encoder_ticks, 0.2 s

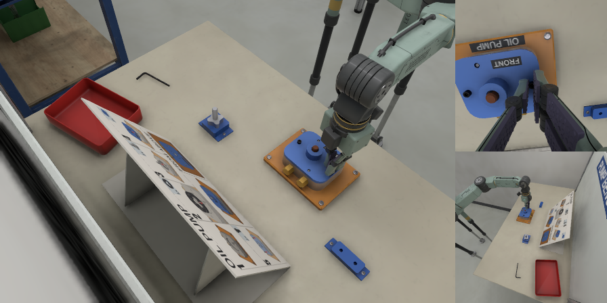R joints -69 105 90 65 -103 -97 10, 735 370 74, 0 0 -100, 12 99 0, 6. Torso joints 618. Base. Camera 1191 578 766, -36 -45 -82, -78 63 -1
1258,3244,3067,2789,873,949,2167,6,618,0,0,2048

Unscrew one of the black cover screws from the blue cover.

1261,3260,3092,2784,848,962,1848,7,617,0,0,2048
